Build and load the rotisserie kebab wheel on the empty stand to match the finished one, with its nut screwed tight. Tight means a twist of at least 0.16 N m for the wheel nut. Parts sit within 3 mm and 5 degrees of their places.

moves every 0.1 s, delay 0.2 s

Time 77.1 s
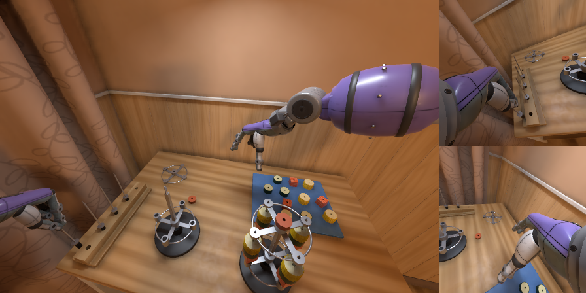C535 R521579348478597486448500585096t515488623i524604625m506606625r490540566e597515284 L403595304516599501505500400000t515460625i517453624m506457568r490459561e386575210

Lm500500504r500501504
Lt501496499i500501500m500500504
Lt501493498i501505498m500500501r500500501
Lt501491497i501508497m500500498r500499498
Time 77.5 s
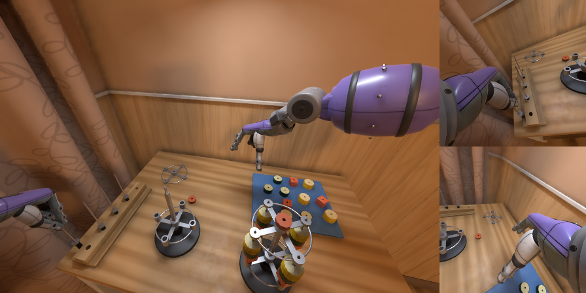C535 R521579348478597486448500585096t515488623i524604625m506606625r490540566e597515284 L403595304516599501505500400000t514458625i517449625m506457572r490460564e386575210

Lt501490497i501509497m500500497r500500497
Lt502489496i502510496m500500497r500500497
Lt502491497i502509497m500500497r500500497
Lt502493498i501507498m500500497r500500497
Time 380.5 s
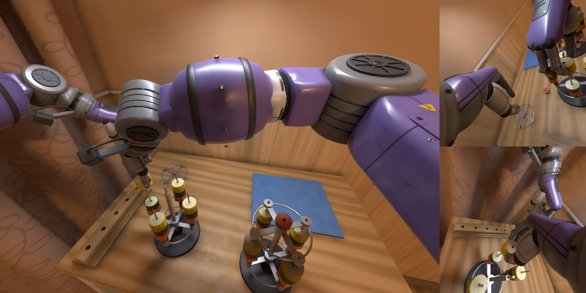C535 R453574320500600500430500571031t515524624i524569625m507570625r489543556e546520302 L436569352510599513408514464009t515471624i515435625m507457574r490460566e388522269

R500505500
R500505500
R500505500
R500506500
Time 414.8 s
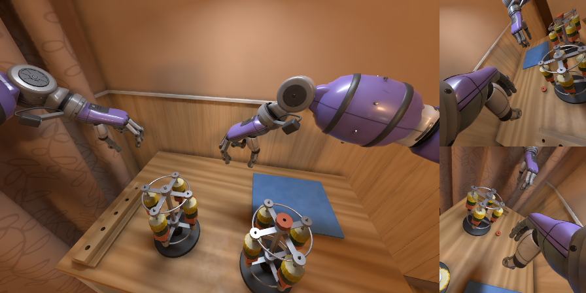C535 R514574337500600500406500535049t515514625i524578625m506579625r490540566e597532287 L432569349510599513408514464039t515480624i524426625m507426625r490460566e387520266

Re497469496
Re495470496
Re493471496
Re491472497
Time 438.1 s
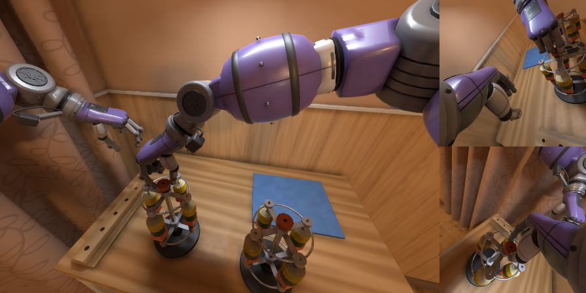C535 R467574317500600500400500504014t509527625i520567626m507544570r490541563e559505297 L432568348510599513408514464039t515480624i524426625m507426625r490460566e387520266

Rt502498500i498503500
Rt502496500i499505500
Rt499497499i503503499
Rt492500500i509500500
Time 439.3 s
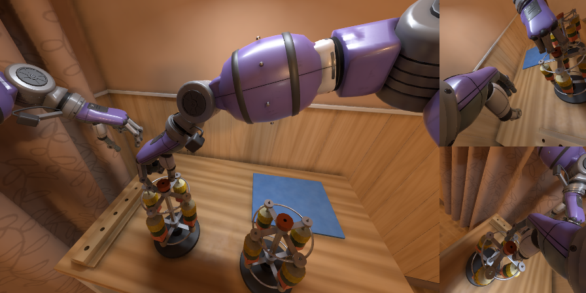C535 R467574317500600500400500504004t499534624i531561625m507544570r490541563e559505297 L432568348510599513408514464039t515480624i524426625m507426625r490460566e387520266

Rt509503500i494495498
Rt510503499i493496498
Rt511504499i492496498
Rt512505499i493495498
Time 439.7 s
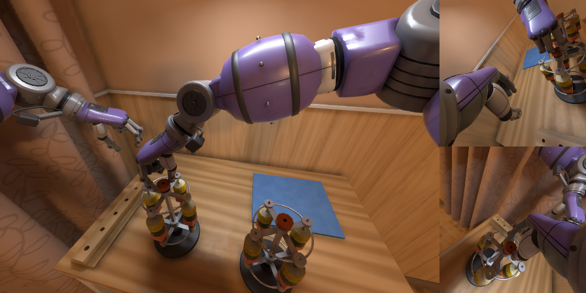C535 R467574317500600500400500504008t501531624i528563626m507544570r490541563e559505297 L432568348510599513408514464039t515480624i524426625m507426625r490460566e387520266

Rt512507498i494494498
Rt511508498i495493498
Ri496492498
Rt504499500i497502500
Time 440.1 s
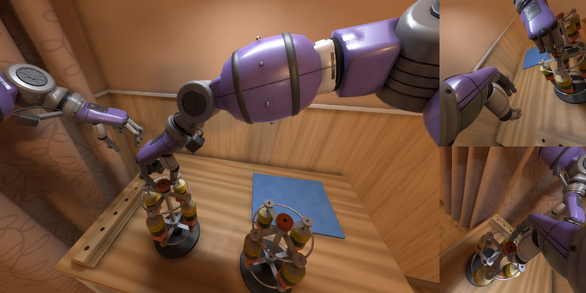C535 R467574317500600500400500504014t510526625i519567626m507544570r490541563e559505297 L432568348510599513408514464039t515480624i524426625m507426625r490460566e387520266

Rt502496500i499505500
Rt500496500i501505500
Rt494498500i506502500
Rt487503500i512498500
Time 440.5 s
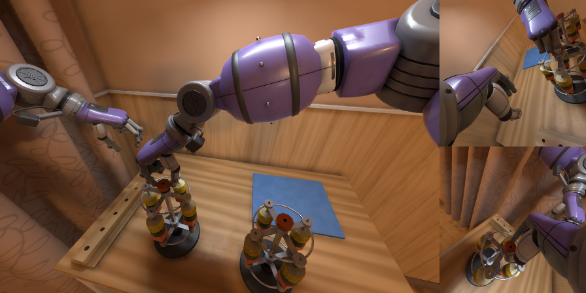C535 R467574317500600500400500504018t515524625i515569626m507544570r490541563e559505297 L432568348510599513408514464039t515480624i524426625m507426625r490460566e387520266

Rt483507500i515493500
Rt488509499i512492499
Rt496509499i504492499
Rt504509499i498491498
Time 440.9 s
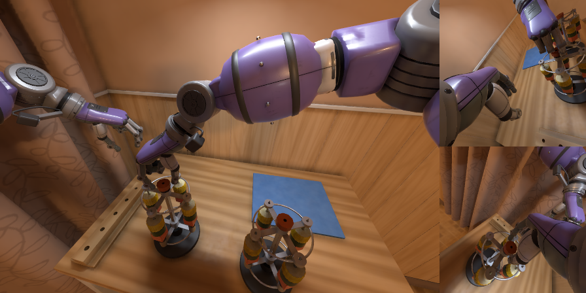C535 R467574317500600500400500504015t499526625i530567626m507544570r490541563e559505297 L432568348510599513408514464039t515480624i524426625m507426625r490460566e387520266

Rt507509499i494491498
Rt508506500
Rt507504500i495495499
Rt508504500i495495499
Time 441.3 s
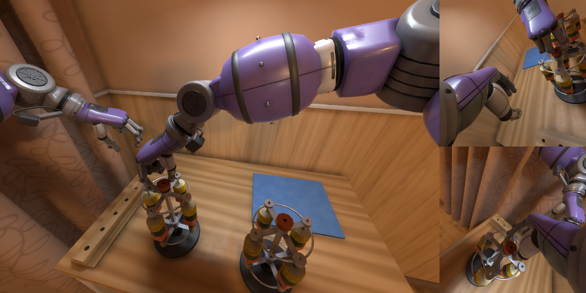C535 R467574317500600500400500504004t499534624i531561625m507544570r490541563e559505297 L432568348510599513408514464039t515480624i524426625m507426625r490460566e387520266

Rt509504499i494495498
Rt510504499i493495498
Rt511504499i492495498
Rt512506498i493495498
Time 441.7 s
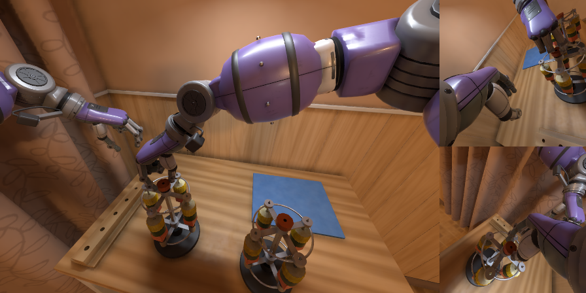C535 R467574316500600500400500504008t502530624i527563625m507544570r490541563e559505297 L432568348510599513408514464039t515480624i524426625m507426625r490460566e387520266

Rt511507498i494494498
Rt509508498i495493498
Rt504500500i496501500
Rt502497500i498504500
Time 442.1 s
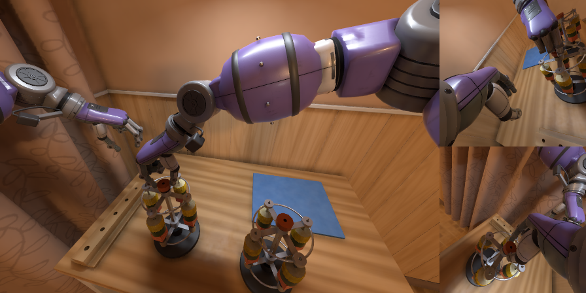C535 R467574317500600500400500504014t512526625i518567625m507544570r490541563e559505297 L432568348510599513408514464039t515480624i524426625m507426625r490460566e387520266

Rt501496500i500505500
Rt497497500i504503500
Rt490500500i510500500
Rt484505500i515495500
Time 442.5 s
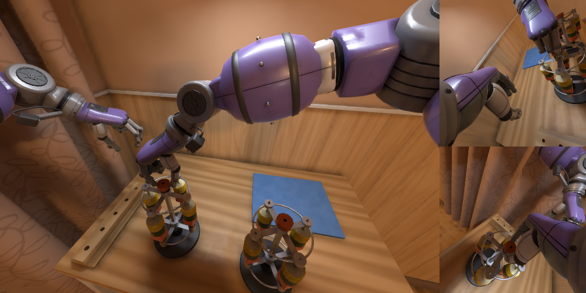C535 R467574317500600500400500504020t515523625i515571625m507544570r490541563e559505297 L432568348510599513408514464039t515480624i524426625m507426625r490460566e387520266

Rt485508500i514492500
Rt492509499i507492499
Rt501510499i500492499
Rt506510499i495491498
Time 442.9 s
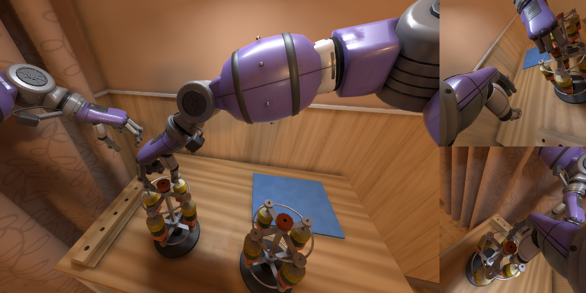C535 R467574317500600500400500504015t499526625i531567626m507544570r490541563e559505297 L432568348510599513408514464039t515480624i524426625m507426625r490460566e387520266

Rt507508499i494491498
Rt507504500i495494498
Rt508504500i495495498
Rt510503500i495496498
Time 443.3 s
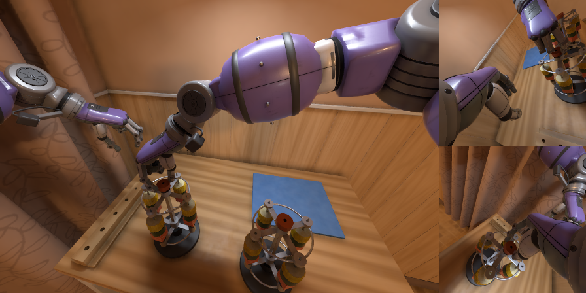C535 R467574317500600500400500504004t499534624i530561625m507544570r490541563e559505297 L432568348510599513408514464039t515480624i524426625m507426625r490460566e387520266

Rt511504499i494496498
Rt512504499i493496498
Rt512505498i492495498
R500500500t511507498i492494498
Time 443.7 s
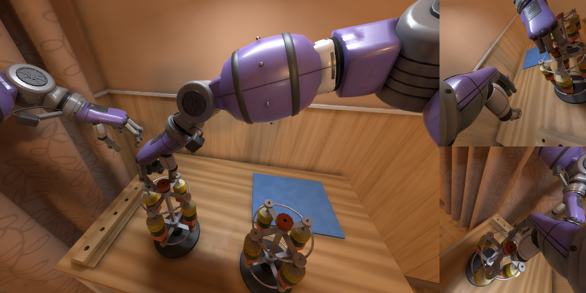C535 R467574317500600500400500504010t503529624i526564625m507544570r490541563e559505297 L432568348510599513408514464039t515480624i524426625m507426625r490460566e387520266

Rt510508498i494493498
Rt508509498
Rt503499500i498502500
Rt501496500i499505500
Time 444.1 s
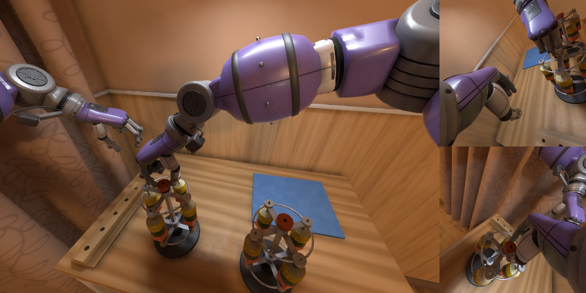C535 R467574317500600500400500504015t513526625i516567625m507544570r490541563e559505297 L432568348510599513408514464039t515480624i524426625m507426625r490460566e387520266

Rt499496500i501505500
Rt493499500i507502500
Rt487503500i514497500
Rt484508500i516493500
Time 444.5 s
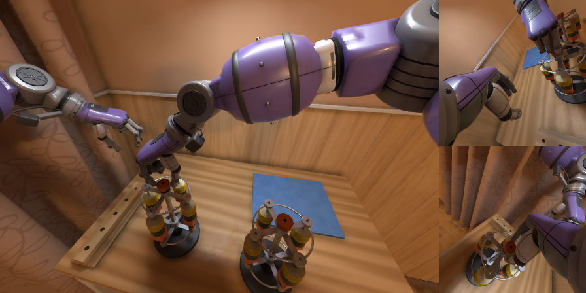C535 R467574317500600500400500504021t514522625i516572625m507544570r490541563e559505297 L432568348510599513408514464039t515480624i524426625m507426625r490460566e387520266

Rt489509500i511491500
Rt497509499i502492499
Rt505510499i496491498
Rt507509499i494491498
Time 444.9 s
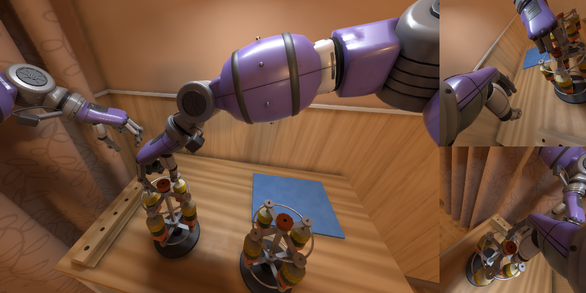C535 R467574317500600500400500504010t497529625i533564625m507544570r490541563e559505297 L432568348510599513408514464039t515480624i524426625m507426625r490460566e387520266

Rt507505500i495493499
Rt508504500i495494499
Rt509504500i495495498
Rt510504499i494495498
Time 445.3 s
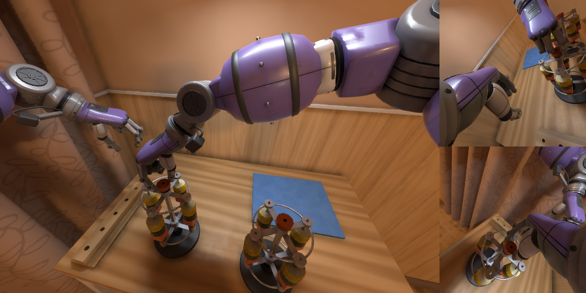C535 R467574316500600500400500504005t499533624i530561625m507544570r490541563e559505297 L432568348510599513408514464039t515480624i524426625m507426625r490460566e387520266

Rt511504499i493496498
Rt512505499i492495498
Rt511506498i492494498
Rt510508498i493493498
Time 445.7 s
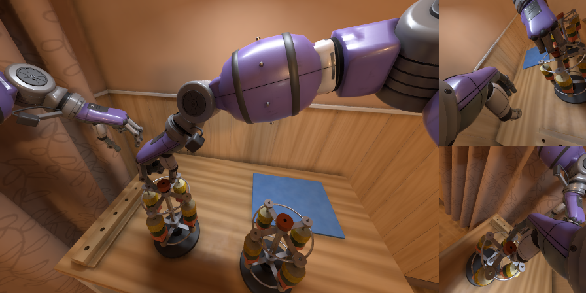C535 R467574317500600500400500504011t505528625i524565626m507544570r490541563e559505297 L432568348510599513408514464039t515480624i524426625m507426625r490460566e387520266

Rt509509498
Rt504500500i497502500
Rt502497500i499505500
Rt500496499
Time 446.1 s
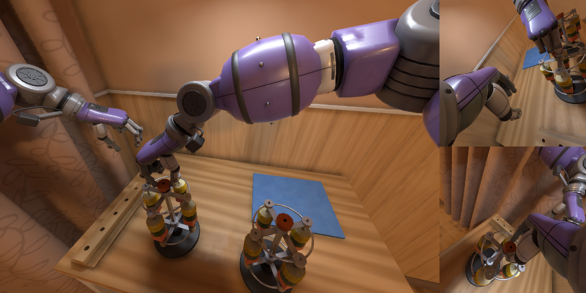C535 R467574317500600500400500504015t514525625i515567626m507544570r490541563e559505297 L432568348510599513408514464039t515480624i524426625m507426625r490460566e387520266

Rt495498499i505503499
Rt489501500i512499500
Rt484506500i516494500
Rt486508500i513492500
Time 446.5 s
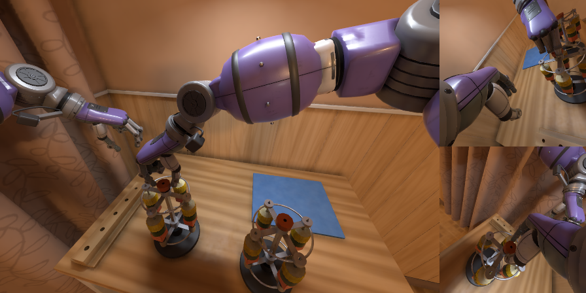C535 R467574317500600500400500504021t512522624i518572625m507544570r490541563e559505297 L432568348510599513408514464039t515480624i524426625m507426625r490460566e387520266

Rt494509500i506492500
Rt502510500i498492499
Rt507510499i494490498
Rt508506500i495493498
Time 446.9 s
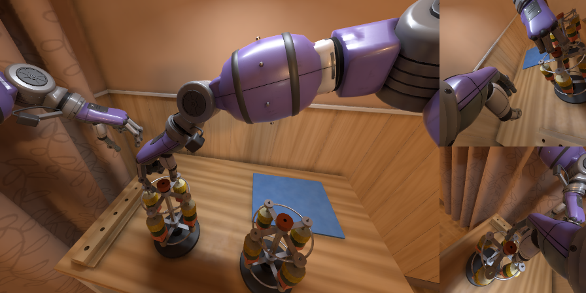C535 R467574317500600500400500504008t497531625i533563626m507544570r490541563e559505297 L432568348510599513408514464039t515480624i524426625m507426625r490460566e387520266

hold
R500500500t508504500i495495498
Rt510504499i494496498
Rt511504499i493496498
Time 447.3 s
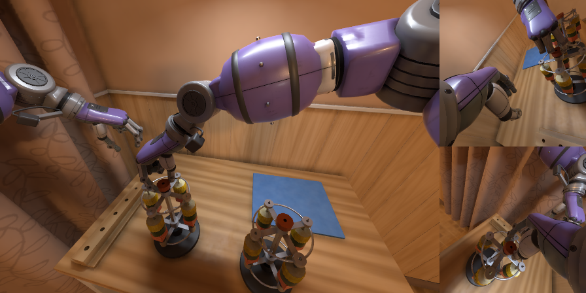C535 R467574317500600500400500504005t500533625i530561625m507544570r490541563e559505297 L432568348510599513408514464039t515480624i524426625m507426625r490460566e387520266

Rt511504498i492495498
Rt512506498i492495498
Rt511507498i493494498
Rt510509498i495493498
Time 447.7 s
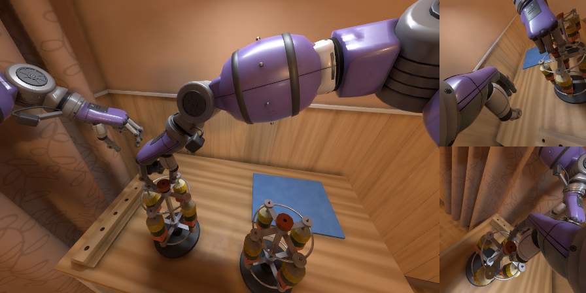C535 R467574317500600500400500504012t506527624i523566626m507544570r490541563e559505297 L432568348510599513408514464039t515480624i524426625m507426625r490460566e387520266

Rt505500500i496501500
Rt503498500i498503500
Rt501496500i499505500
Rt499497500i503503500
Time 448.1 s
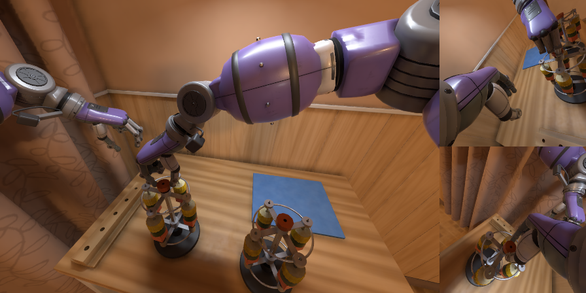C535 R467574317500600500400500504016t514525625i515568626m507544570r490541563e559505297 L432568348510599513408514464039t515480624i524426625m507426625r490460566e387520266

Rt491500500i509500500
Rt485504500i514496500
Rt484508500i515493500
Rt491509499i509492499
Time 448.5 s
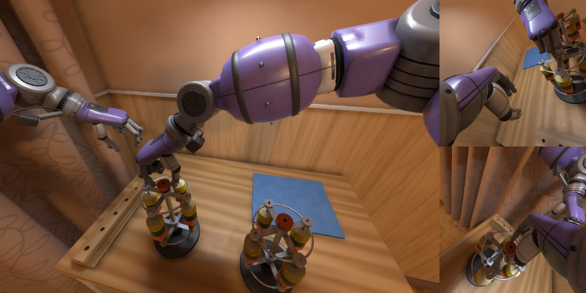C535 R467574317500600500400500504020t509522625i521571626m507544570r490541563e559505297 L432568348510599513408514464039t515480624i524426625m507426625r490460566e387520266

Rt499509499i501492499
Rt506510499i496491498
Rt507509499i494491498
Rt507505500i495494499
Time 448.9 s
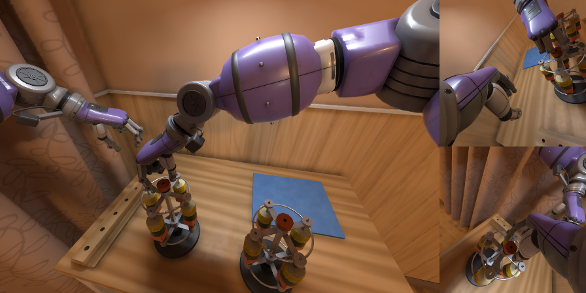C535 R467574317500600500400500504005t498532624i532562625m507544570r490541563e559505297 L432568348510599513408514464039t515480624i524426625m507426625r490460566e387520266

Rt508504500
Rt509503500i494495498
Rt510503500i493495498
Rt511504499i492496498
